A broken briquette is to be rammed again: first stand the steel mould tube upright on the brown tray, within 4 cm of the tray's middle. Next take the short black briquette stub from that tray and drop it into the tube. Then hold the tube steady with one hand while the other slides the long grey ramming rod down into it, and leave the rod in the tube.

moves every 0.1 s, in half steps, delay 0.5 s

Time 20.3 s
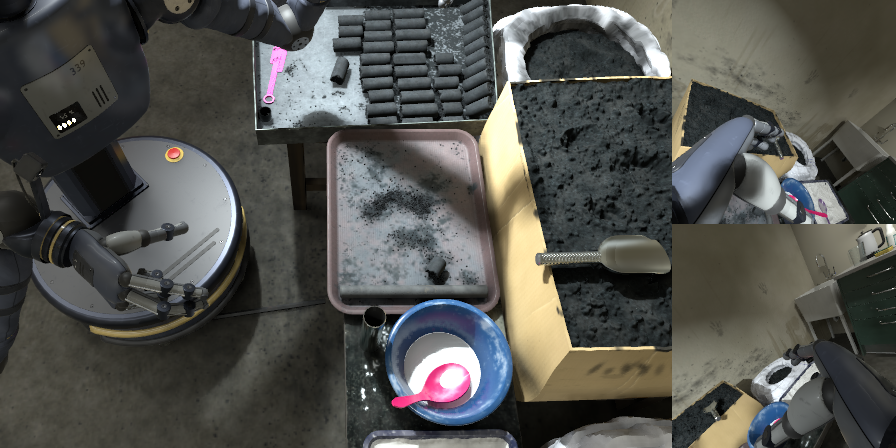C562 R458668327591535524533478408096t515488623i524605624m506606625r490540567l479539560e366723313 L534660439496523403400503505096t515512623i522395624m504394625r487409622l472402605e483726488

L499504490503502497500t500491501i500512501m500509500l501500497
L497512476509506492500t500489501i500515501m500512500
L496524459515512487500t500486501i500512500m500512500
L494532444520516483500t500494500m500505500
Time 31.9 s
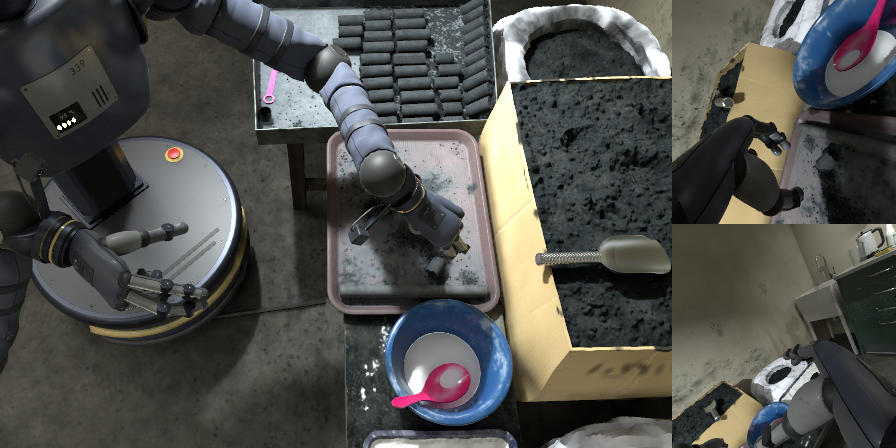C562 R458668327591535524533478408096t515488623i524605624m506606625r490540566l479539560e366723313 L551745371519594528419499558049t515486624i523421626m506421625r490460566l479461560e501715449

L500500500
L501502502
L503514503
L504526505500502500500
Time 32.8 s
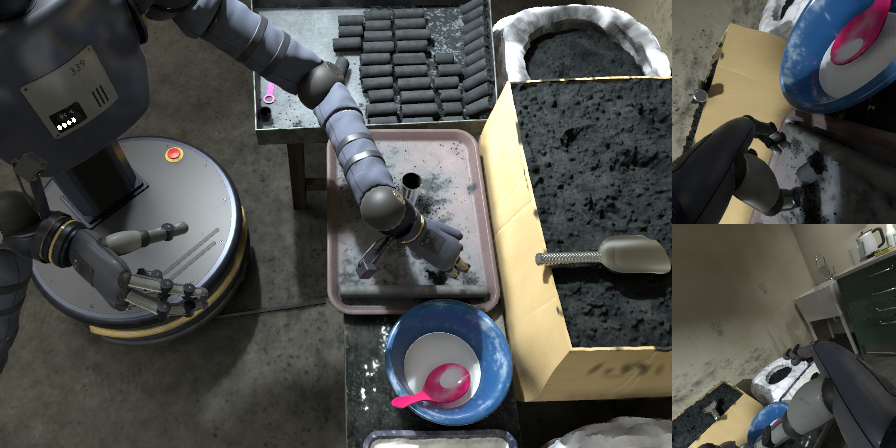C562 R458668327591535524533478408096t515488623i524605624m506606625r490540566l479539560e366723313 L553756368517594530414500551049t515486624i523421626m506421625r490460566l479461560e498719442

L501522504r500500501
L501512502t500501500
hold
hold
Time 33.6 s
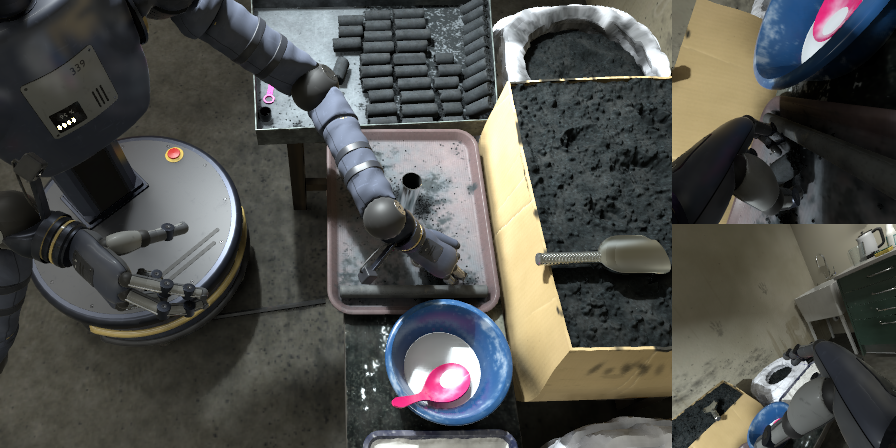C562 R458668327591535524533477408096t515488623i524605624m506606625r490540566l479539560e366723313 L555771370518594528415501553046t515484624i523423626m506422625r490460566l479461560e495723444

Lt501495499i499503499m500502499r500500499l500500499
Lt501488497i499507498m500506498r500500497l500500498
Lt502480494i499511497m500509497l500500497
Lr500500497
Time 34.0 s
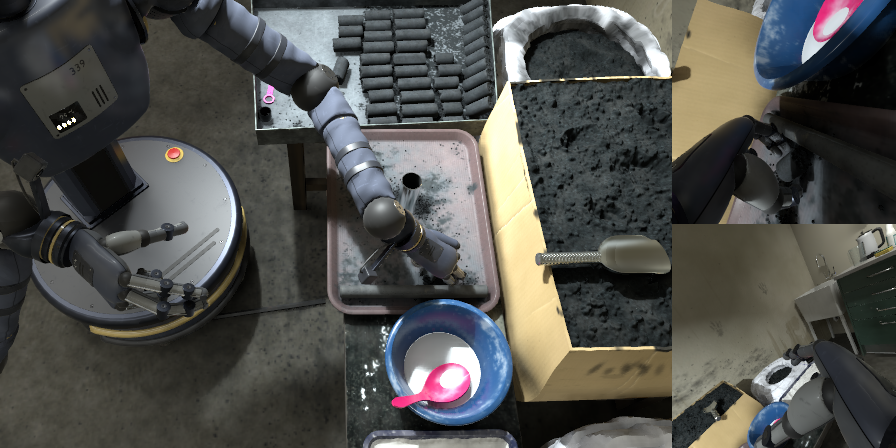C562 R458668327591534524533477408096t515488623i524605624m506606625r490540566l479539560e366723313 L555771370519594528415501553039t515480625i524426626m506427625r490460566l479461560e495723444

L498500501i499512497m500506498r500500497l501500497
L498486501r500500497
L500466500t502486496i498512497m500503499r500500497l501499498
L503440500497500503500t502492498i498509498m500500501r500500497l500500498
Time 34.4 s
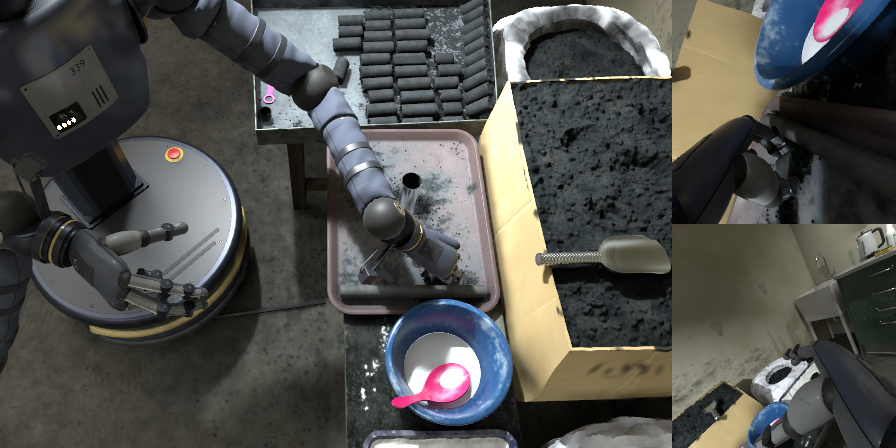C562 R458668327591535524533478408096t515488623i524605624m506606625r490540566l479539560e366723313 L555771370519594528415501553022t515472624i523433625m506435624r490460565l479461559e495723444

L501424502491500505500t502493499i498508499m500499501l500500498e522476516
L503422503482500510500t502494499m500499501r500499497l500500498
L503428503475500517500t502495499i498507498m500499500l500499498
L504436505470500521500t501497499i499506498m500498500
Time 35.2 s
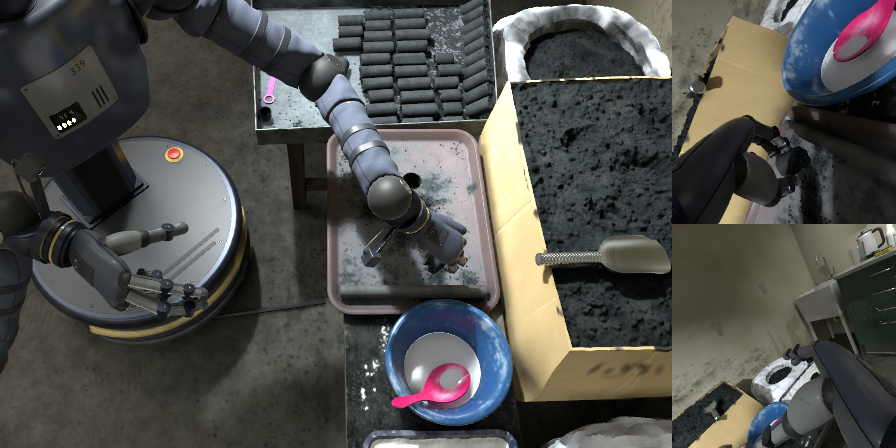C562 R458668327591534524533478408096t515488623i524605624m506606625r490540566l479539560e366723313 L555756370515596522415501553017t514469624i525433626m506440624r490460558l479460553e499718448

L502444506469498519500
L501446507470500518500
L501452510470500518500
L499462517469500519500
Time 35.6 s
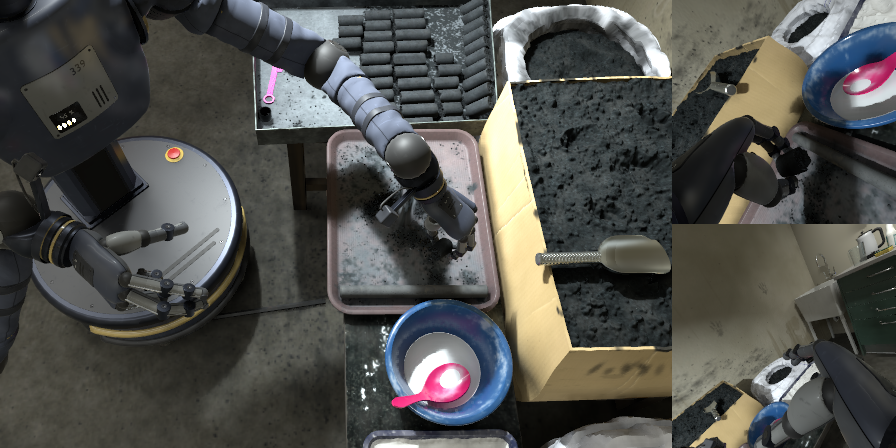C562 R458668327591535524533477408096t515488623i524605624m506606625r490540566l479539560e366723313 L555743370501600500415501553020t514471624i524433626m506438625r490458558l478459552e501716454

L496472525469500519500
L491484535470500518500
L487496540470500518500
L484504546469500519500
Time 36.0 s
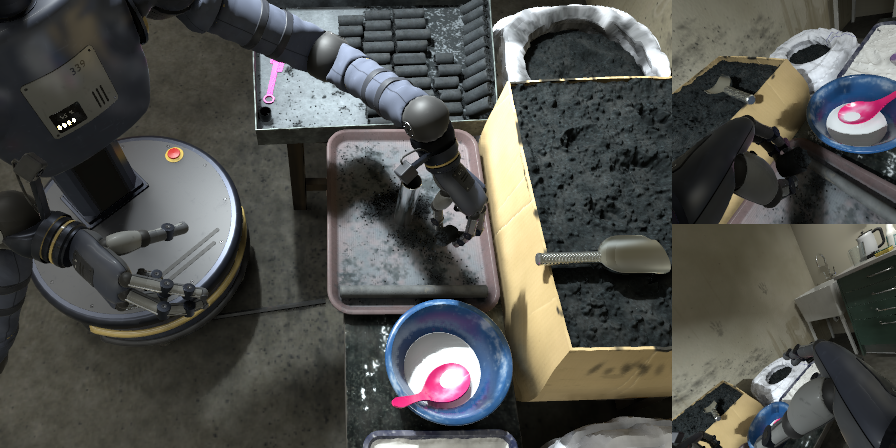C562 R458668327591535524533478408096t515488623i524605624m506606625r490540566l479539560e366723313 L555731371487597477415501552020t514471624i524433626m506437625r490458560l478459554e501715458

L483508550469500519500
L482510553470500521500
L482512553470500518500
L481512551470500518500
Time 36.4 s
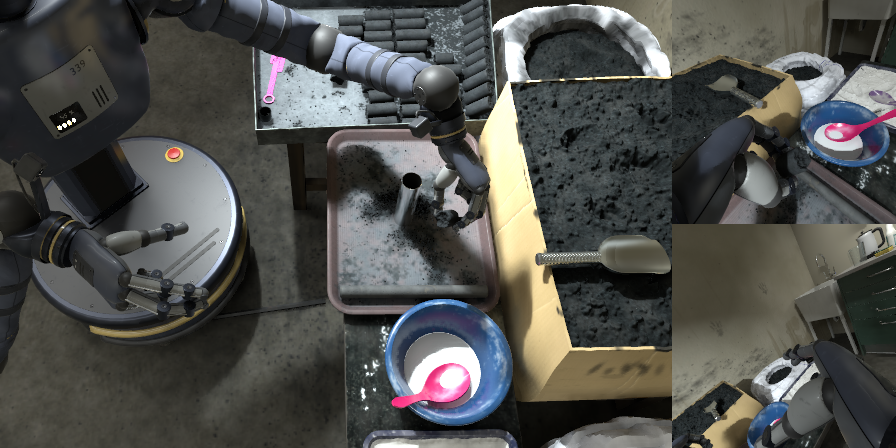C562 R458668327591535524533478408096t515488623i524605624m506606625r490540566l479539560e366723313 L553724375475586457414501552020t514471624i524433626m506437625r490458560l478459554e499717465

L481512551469500519500
L481512551469500519500t501495499l501500501
L483512550472500519500m500501500l501500500
L483510541476500515500
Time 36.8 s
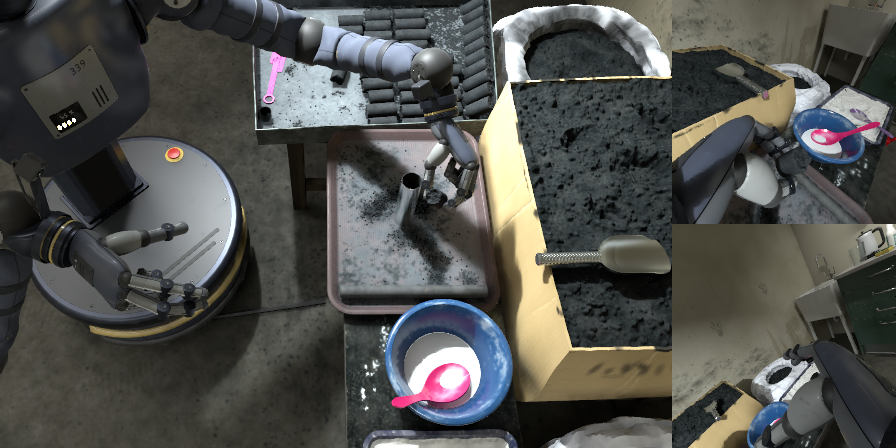C562 R458668327591535524533478408096t515488623i524605624m506606625r490540566l479539560e366723313 L549725385464570438414500551020t514471624i524433626m506437625r490458560l478459554e491724476

L487508530482500510500r500500499
L493504517490500506500t501496499m500499500
Lt501497499
Li500504499r500500501l500500501
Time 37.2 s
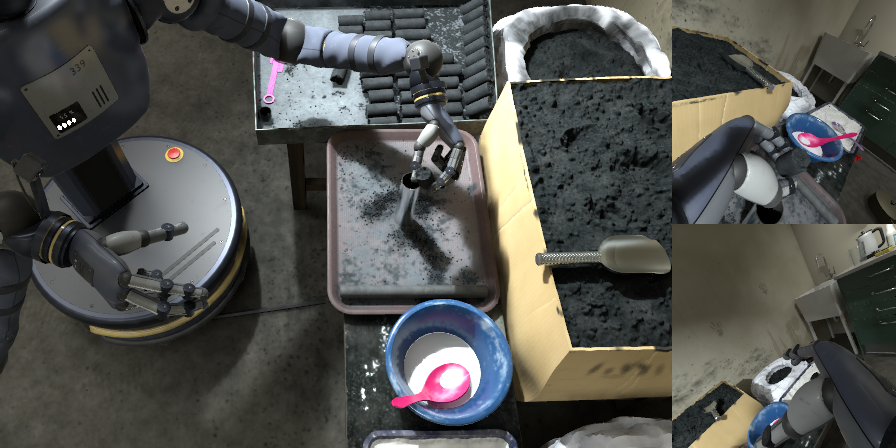C562 R458668327591535524533478408096t515488623i524605624m506606625r490540566l479539560e366723313 L545726396456549425414501551020t514471624i524433626m506437625r490458560l478460554e480731482

Lt501496499
L502498499502500499500
L503498492507500496500
L507496483515500492500
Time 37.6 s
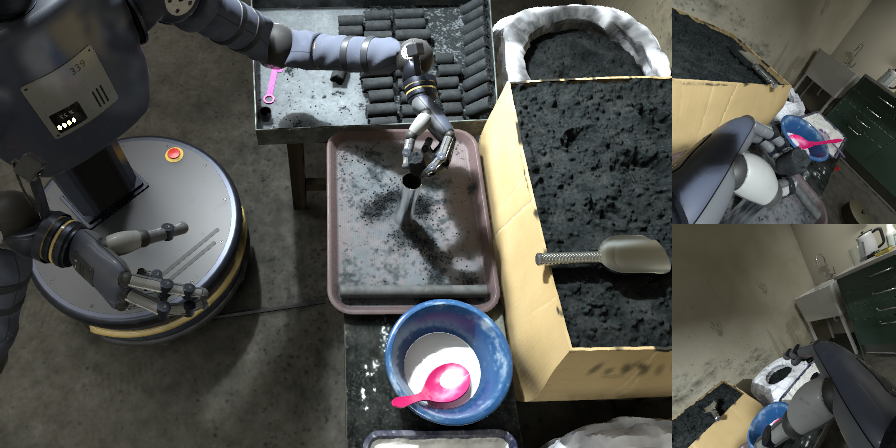C562 R458668327591535524533478408096t515488623i524605624m506606625r490540566l479539560e366723313 L542727402453534419414500550020t514471624i524433626m506438625r490458559l479460554e473735483

L512494474525498489500
L515494468531496486500
L515492468532496485500
L515492468532496485500t501494499i499504499m500501499
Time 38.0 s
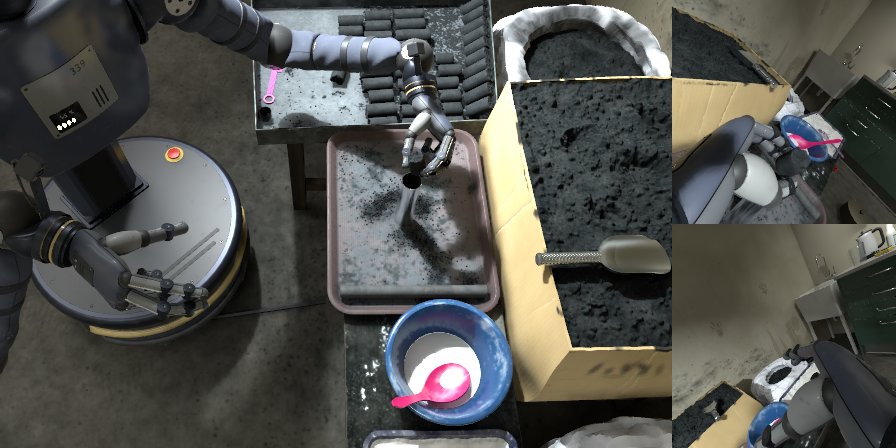C562 R458668327591535524533478408096t515488623i524605624m506606625r490540566l479539560e366723313 L543727402453534419414500550021t514471624i525434626m506437625r490458560l478460555e474734483

L515492466531498484500t501495499i499503499
L515494466531498484500
L516496467534496484500i499504499
L515498468534496484500t501494499i499505499
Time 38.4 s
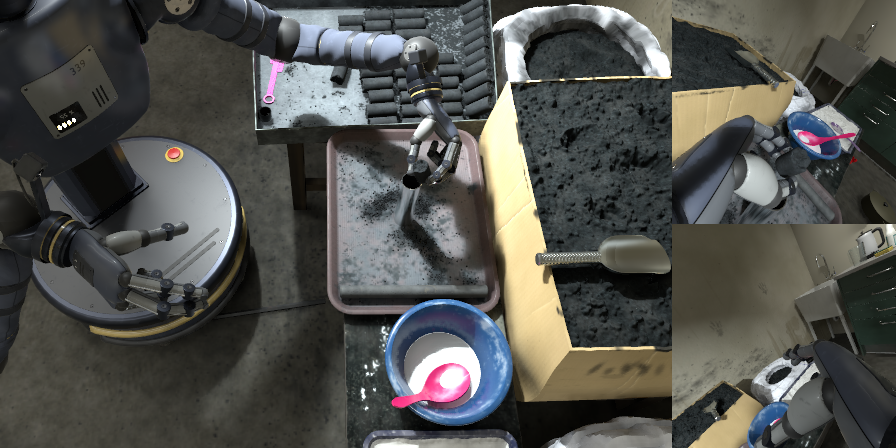C562 R458668327591535524533477408096t515488623i524605624m506606625r490540566l479539560e366723313 L545727397457550425413498549021t514471624i525434626m506437625r490458560l478460555e480730484

L512502471531496484500t501495499
L510508472531496484500t501494499m500501500r500500499l500500499
L509514474532496485500t501493499r500500498l500500498
L507520478532496485500i499506499m500502500l500499498
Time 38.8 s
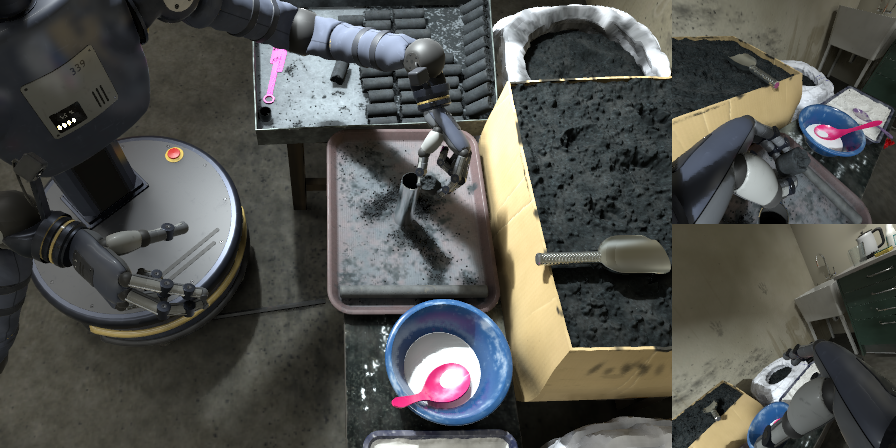C562 R458668327591535524533478408096t515488623i524605624m506606625r490540566l479539560e366723313 L549727391465571439412497547020t514470624i525433626m506437624r490458560l478460555e489723482

L504528483532498485500t502494499m500501500r500499498
L502536487532498485500t502496499i499506499
L499544490531496484500t502497499i499505499m500499500r500500501
L498550491531496484500l501501501
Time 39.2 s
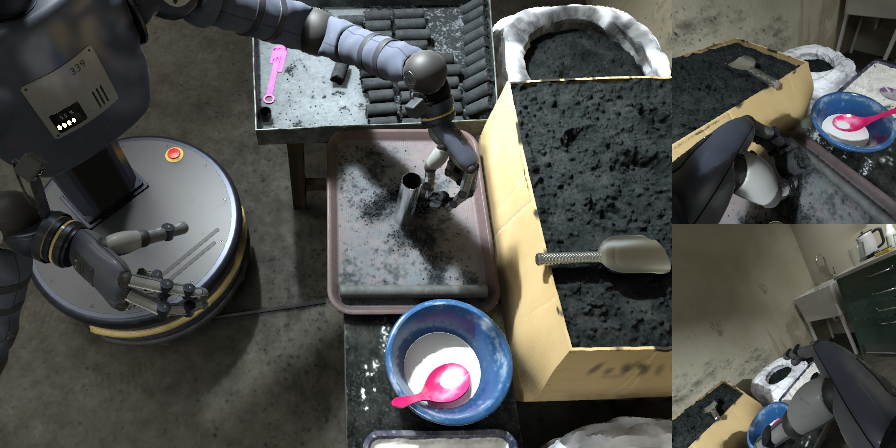C562 R458668327591535524533478408096t515488623i524605624m506606625r490540566l479539560e366723313 L552728385476587457410497544020t513470624i524433626m506437624r490458560l478460555e496717475

L498552494532498485500i499504499r500501502l501501502
L498552494532498485500t501496499
L496556495534496484500
L496556495534496484500
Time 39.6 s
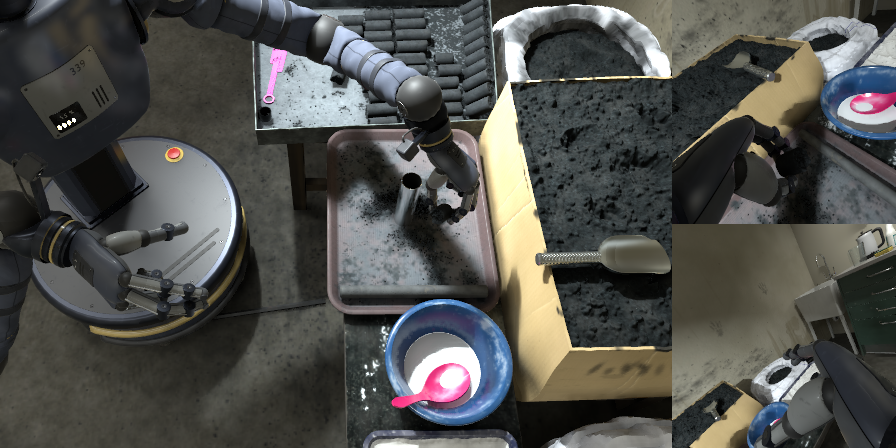C562 R458668327591535524533477408096t515488623i524605624m506606625r490540566l479539560e366723313 L554734382487597479409496541019t513470624i525433626m506438624r490457558l478459553e500715468

L498556494531498484500
L498558494529498485500
L496556495525498489500
L497554497519498491500
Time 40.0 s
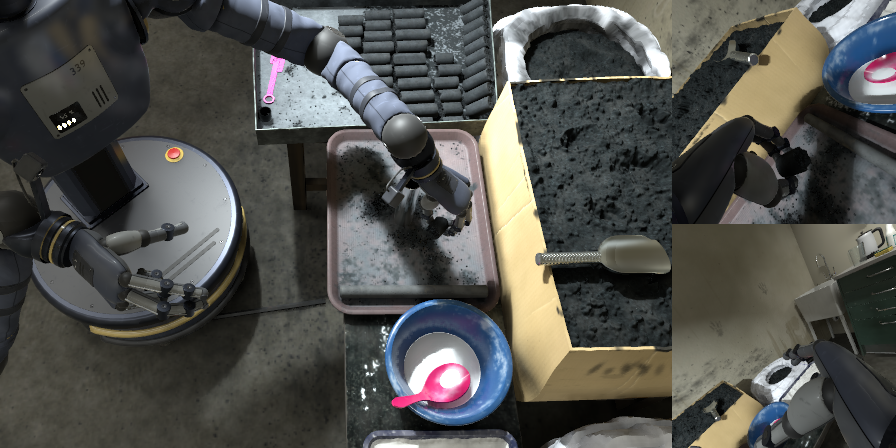C562 R458668327591535524533478408096t515488623i524605624m506606625r490540566l479539560e366723313 L554746382498600503408497538020t514471624i524433626m506437624r490458560l479460554e500717461

L500548500
L500542500e495506497
L500532500
L500522500t500497499i500503499
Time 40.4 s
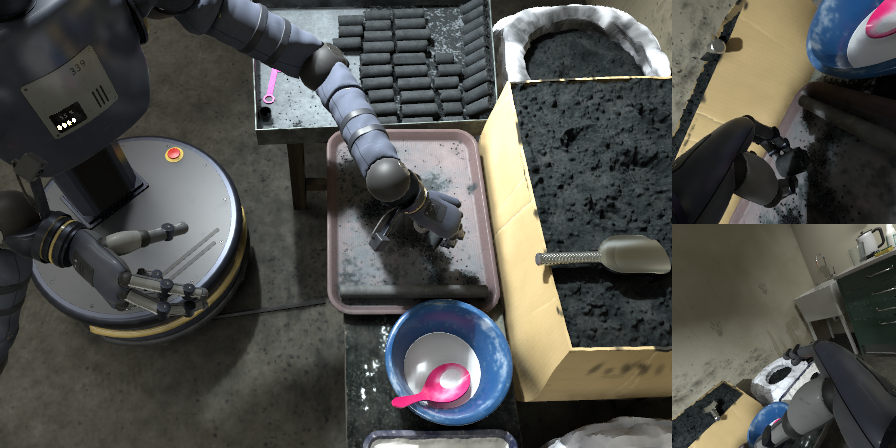C562 R458668327591535524533478408096t515488623i524605624m506606625r490540566l479539560e366723313 L554758381510596526407500536020t514471624i524433626m506437624r490459560l479460554e498719453

L499512498t500499500i500501500
L497506500500500500500t500501500i500499500m500499500
Lt501502500i500497500m500497500
Lt501503500i500495500m500496500
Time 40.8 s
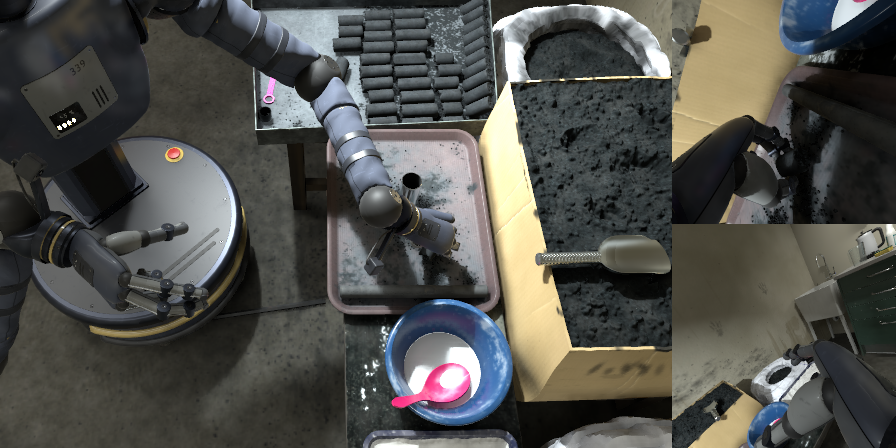C562 R458668327591535524533478408096t515488623i524605624m506606625r490540566l479539560e366723313 L554768381513593534406500535020t514471624i524433626m506437624r490459560l479460554e496722450

Lt501504500i500494500m500495500
Lt501511500i500485500m500488501r500500502l500500502
Lt501511500i500483500m500488501r500500503
Li501484500l500500503
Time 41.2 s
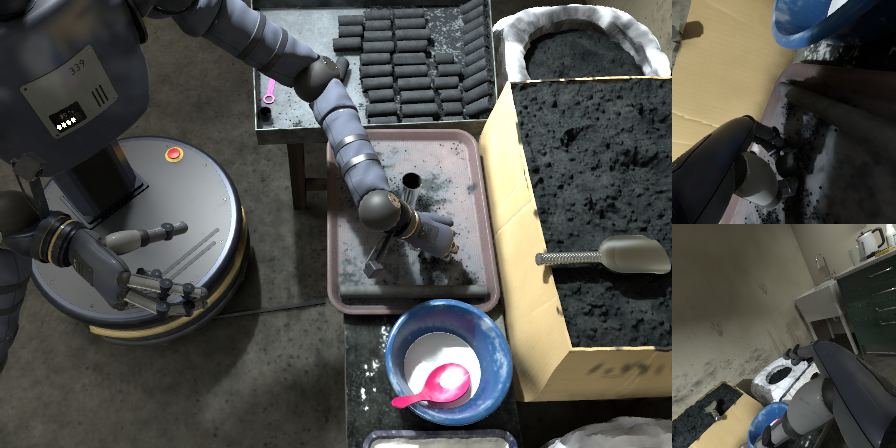C562 R457668327591534524533477408096t515488623i524605624m506606625r490540566l479539560e366723313 L554771381514593534406501535021t513472624i524434626m506437624r490459560l479460554e496722449

Lm500496500r500500502
Lr500500502l500500502
hold
L501500502i501499500l500501501
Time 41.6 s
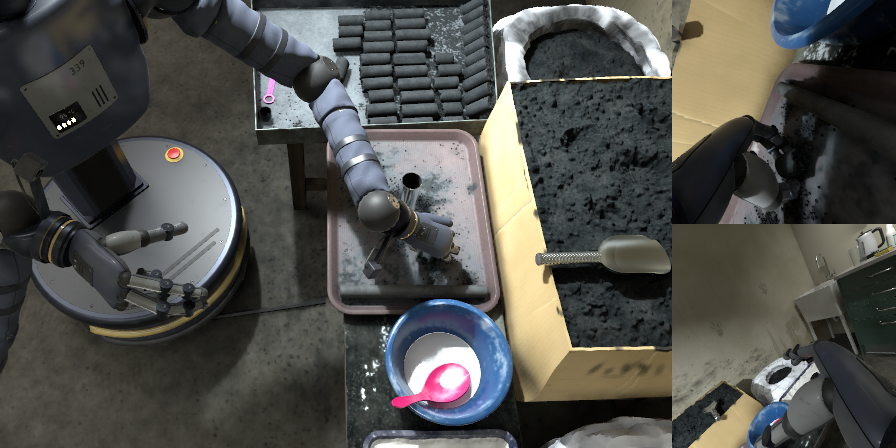C562 R457668327591534524533477408096t515488623i524605624m506606625r490540566l479539560e366723313 L554771381514593534406501535032t514477624i523429625m506430625r490459560l479460555e496722449

L501490502i501501500r500501501
L500478500500502500500i500502500
L493468492500512500500i500505500r500501501l501500501
L488466486498524501500
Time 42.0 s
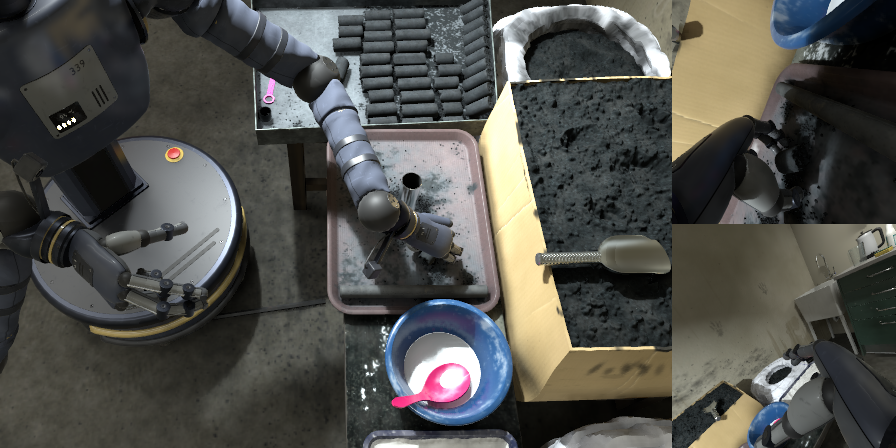C562 R458668327591535524533477408096t515488623i524605624m506606625r490540566l479539560e366723313 L554771381514593534406501535052t515486624i524415625m506421625r490459564l478460558e496722449

L487470482497532503500i500503500
L485478483498532504500
L487486485500528503500
L489490488498522501500
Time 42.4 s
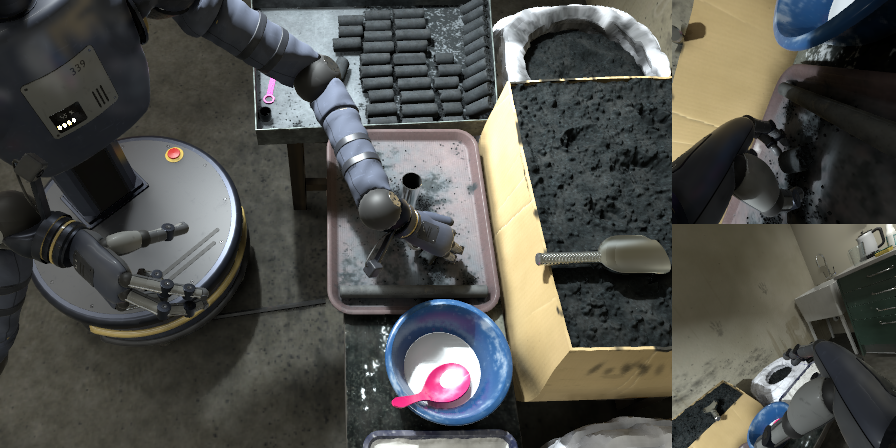C562 R458668327591535524533478408096t515488623i524605624m506606625r490540566l479539560e366723313 L554769381514593534406501535052t515486624i524416625m506421625r490459565l478461559e496722450

hold
hold
L500500500500500500500
hold
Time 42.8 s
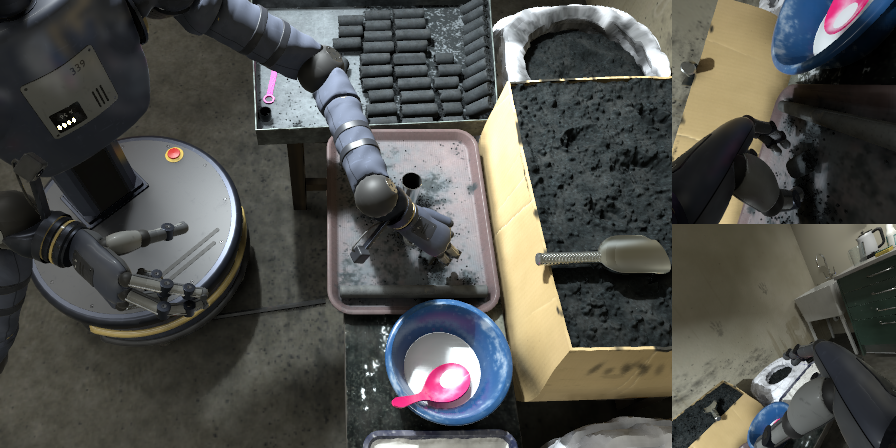C562 R458668327591534524533477408096t515488623i524605624m506606625r490540566l479539560e366723313 L551763378519594530416500554050t515486624i524420625m506421625r490460566l479461560e498720454

hold
hold
hold
hold
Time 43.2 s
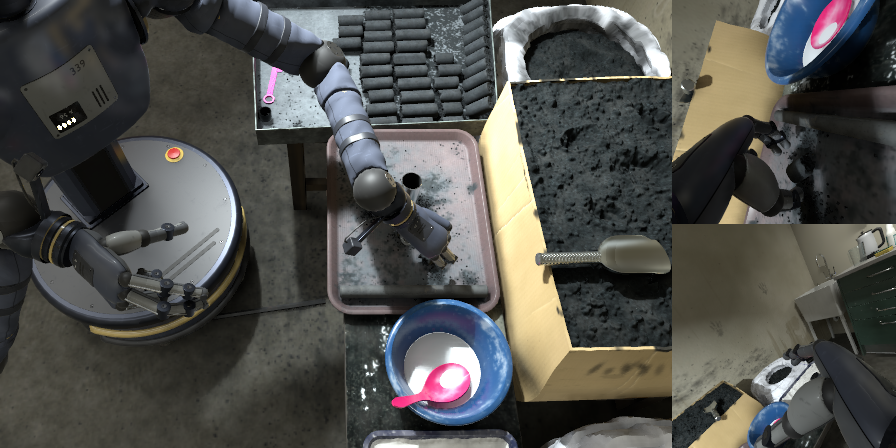C562 R458668327591535524533478408096t515488623i524605624m506606625r490540566l479539560e366723313 L550762376521594527421500562050t515486624i524420625m506421625r490460566l479461560e499719456

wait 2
L506522500500504500500t500498500i500502500m500501500
L511540501500506500500t500496500i499502500m500502500l500500499
L511546504t500499500m500501500l500501500
L507538505t500496500i500502500m500502500
L504522505t500501500i500501500m500499500
L501508502
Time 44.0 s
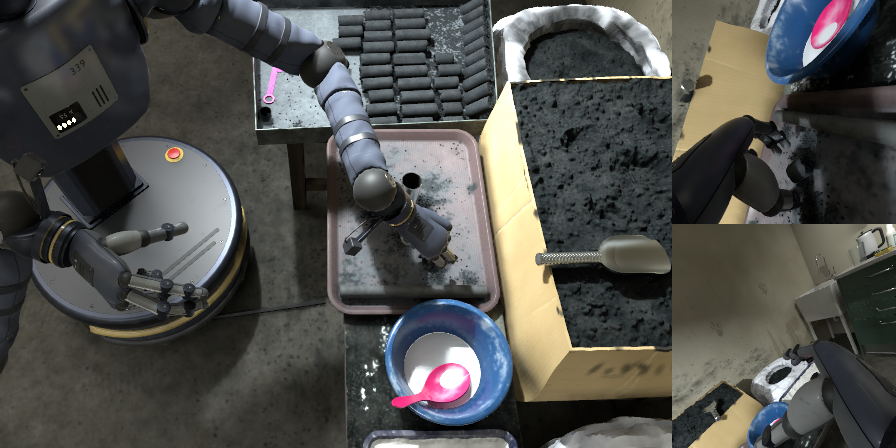C562 R458668327591535524533478408096t515488623i524605624m506606625r490540566l479539560e366723313 L550761376521594527421500562050t515486624i524420625m506421625r490460566l479461560e499719456

Lm500499500
Lt500496500i500503500m500505500
Lt500488500i500511500m500512500
Lm500512500
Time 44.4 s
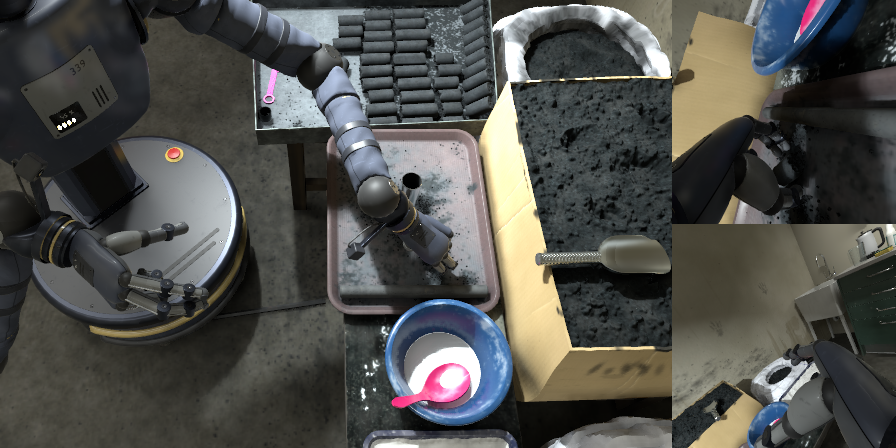C562 R458668327591535524533478408096t515488623i524605624m506606625r490540566l479539560e366723313 L552770377522594527423500564046t515483624i523422625m506423625r490460566l479461560e497721456

Lt500490500i500511500m500505500
Lt500501500i500504500m500502500
Lt500500499i501500500
Lt500494498i500503499m500505498l500499499
